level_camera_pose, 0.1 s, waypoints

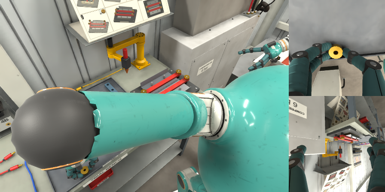R 526 532 728, -83 56 2, -2 0 -100, 126, tips 0 -75 146, 12 74 147, -12 74 147. L -220 660 226, -1 100 -1, 88 1 48, 21, tips 0 19 145, 12 -19 146, -12 -19 147. Base. Camera 683, 0 74 67, 100 0 0
R631633432417556502498500400126t500500500i500500500m500500500 L445665307499600499588501548021t500500500i500500500m500500500 B500500500

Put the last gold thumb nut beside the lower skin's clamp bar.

L445665307499600499588501548007t500488496i500507498m500510497
